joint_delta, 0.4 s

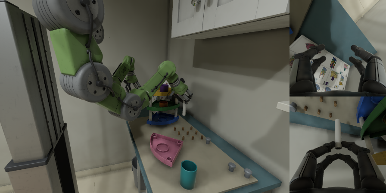R joints -37 6 32 77 141 89 81, 596 124 210, 64 22 -74, -32 95 0, 10, tips 19 -11 145, 18 15 146, -18 6 142, -18 -4 142. L joints 51 -5 35 93 125 144 24, 357 527 168, 16 14 -98, -66 75 0, 66, tips 18 41 147, 18 -41 147, -18 -41 147, -18 41 147. Torso joints 848. Base. Camera 147 -586 478, 25 92 -29, 96 -26 0

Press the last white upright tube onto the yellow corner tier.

R465590561451406647457490t500526485i500461476m500471481r500529481 Lt500500500i500500500m500500500r500500500 B500500500
